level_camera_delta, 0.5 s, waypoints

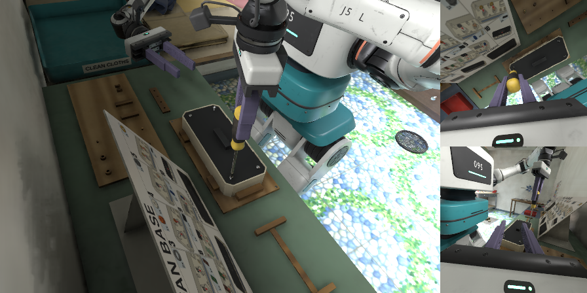R -59 439 669, 74 7 -67, -67 0 -74, 44. L 74 371 391, 0 100 0, -11 0 99, 29. Base. Camera 583, 7 74 67, 100 -9 0

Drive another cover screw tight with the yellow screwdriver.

R500500500500500500499 L501504498501566500472
